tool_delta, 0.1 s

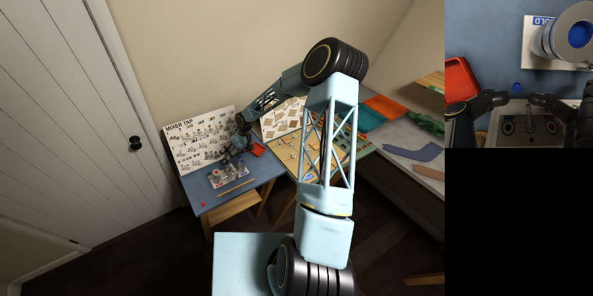R 102 867 672, -5 100 -2, -89 -5 -46, 29, tips 0 -27 158, 30 121 160, 0 25 160, -30 125 157. Base. Camera 906, 0 77 64, 100 0 0

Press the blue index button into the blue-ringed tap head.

R500501507500500500499t500500500i500503497m500500500
